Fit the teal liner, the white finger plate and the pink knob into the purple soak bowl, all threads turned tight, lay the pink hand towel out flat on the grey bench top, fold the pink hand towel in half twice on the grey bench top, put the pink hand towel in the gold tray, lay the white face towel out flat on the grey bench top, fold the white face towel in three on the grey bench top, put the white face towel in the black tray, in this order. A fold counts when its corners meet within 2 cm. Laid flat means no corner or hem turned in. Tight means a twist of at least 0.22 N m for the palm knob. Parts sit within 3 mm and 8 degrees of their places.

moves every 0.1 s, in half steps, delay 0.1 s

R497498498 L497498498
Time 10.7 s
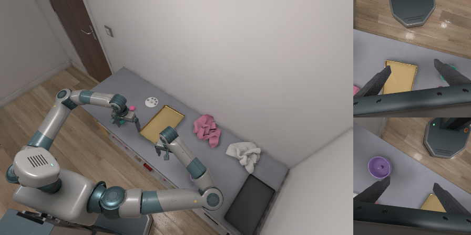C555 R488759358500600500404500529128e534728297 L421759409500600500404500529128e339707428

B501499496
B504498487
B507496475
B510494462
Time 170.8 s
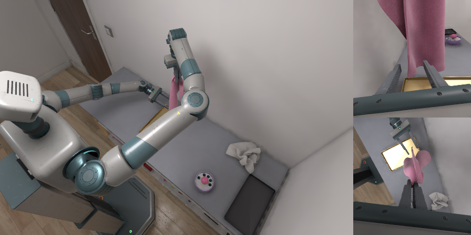C555 R500689443500600500594499534006e515639360 L489777469583534456453500412066e364723457

hold
L499496497500500500478
hold
hold
hold
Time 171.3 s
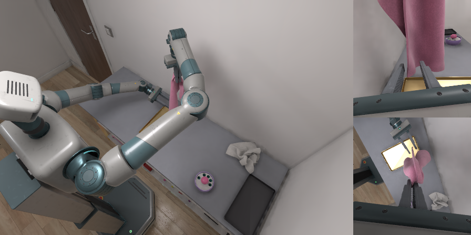C555 R500689443500600500594499534006e515639360 L489777469583534456453500412044e365723457

L497498498500500500478
hold
hold
hold
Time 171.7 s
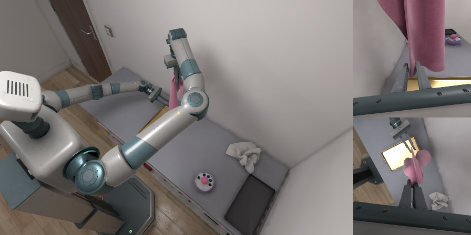C555 R500689443500600500594499534006e515639360 L489777469583534456453500412022e364723457

L499496497500500500490
L499496497500500500490
L499496497500500500494
L499498497500500500494
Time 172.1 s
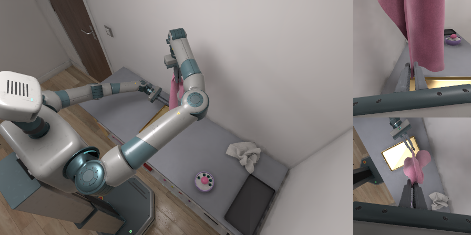C555 R500689443500600500594499534006e515639360 L489777469583534456453500412004e365723457

hold
hold
hold
hold
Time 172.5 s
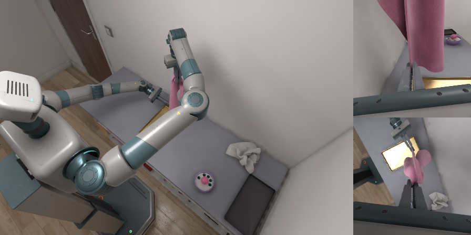C555 R500689443500600500594499534006e515639360 L489777469583534456453499412004e365723457

hold
hold
hold
hold
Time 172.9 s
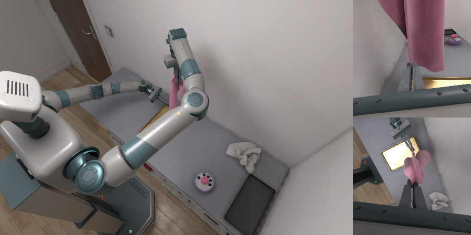C555 R500689443500600500594499534006e515639360 L489777469583534456453500412004e365723457

hold
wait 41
R500504493500498500500 L491490499505502506500
R502512490500496500500 L483482500509502511500
R504524483500494500500 L472472502515502520500
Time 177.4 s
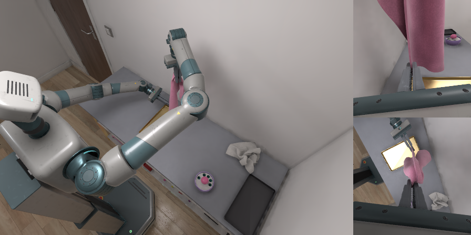C555 R501689443501600500594499535006e515639360 L489777469582536456453500412004e363721459

R506530480500494500500 L464470499517504524500
R507536476502492501500 L460466502519504528500
R507538476502492501500 L457466502518506530500
R507538476500492500500 L459464503518504530500
